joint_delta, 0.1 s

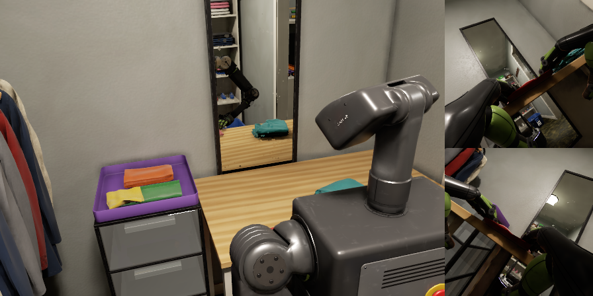R joints 16 39 -71 98 -98 -39 132, 430 -47 771, 71 44 -55, 47 28 84, 85, tips 15 -2 124, 21 97 125, 4 97 125, -13 97 122, -28 97 106. L joints -18 4 -9 98 -50 24 50, 427 71 769, 75 -40 -53, -47 25 -85, 85, tips 15 2 125, 21 -98 125, 4 -97 125, -13 -97 122, -27 -94 107. Torso joints 405. Base. Camera -412 358 1580, 90 -17 -40, -21 -98 -6

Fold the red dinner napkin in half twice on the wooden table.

R500500500500501501499495t500503500i500495500m500496500r500497500l500498501 L501501498501499497502495t500497500i500505500m500504500r500503500l499499500 B500500500
